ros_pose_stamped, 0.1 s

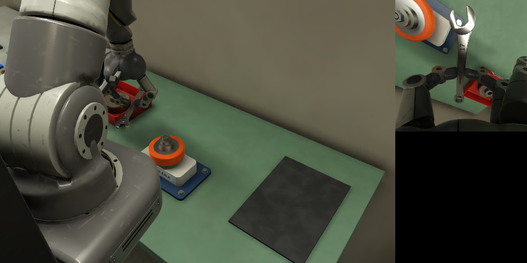R 487 248 153, 0 -1 -100, -30 95 -1, 10, tips 0 -18 158, 30 118 163, 0 15 160, -30 113 166. Base. Camera -142 -325 727, 67 38 -63, 48 -88 -2
pose: {position: {x: 0.4866, y: 0.2478, z: 0.1527}, orientation: {x: 0.151, y: -0.989, z: 0.004, w: 0.001}}
gripper: {position: 0.0102}
thumb: {thumb_x: 0.0000, thumb_y: -0.0182, thumb_z: 0.1576}
index: {index_x: 0.0303, index_y: 0.1182, index_z: 0.1627}
middle: {middle_x: 0.0000, middle_y: 0.0153, middle_z: 0.1597}
ring: {ring_x: -0.0303, ring_y: 0.1125, ring_z: 0.1663}
base: {forward: 0.0000, left: 0.0000, turn_left: 0.000}

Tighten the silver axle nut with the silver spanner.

pose: {position: {x: 0.4992, y: 0.2342, z: 0.1525}, orientation: {x: 0.224, y: -0.975, z: 0.005, w: 0.000}}
gripper: {position: 0.0000}
thumb: {thumb_x: 0.0000, thumb_y: -0.0156, thumb_z: 0.1563}
index: {index_x: 0.0303, index_y: 0.1186, index_z: 0.1625}
middle: {middle_x: 0.0000, middle_y: 0.0120, middle_z: 0.1580}
ring: {ring_x: -0.0303, ring_y: 0.1131, ring_z: 0.1657}
base: {forward: 0.0002, left: 0.0000, turn_left: 0.000}
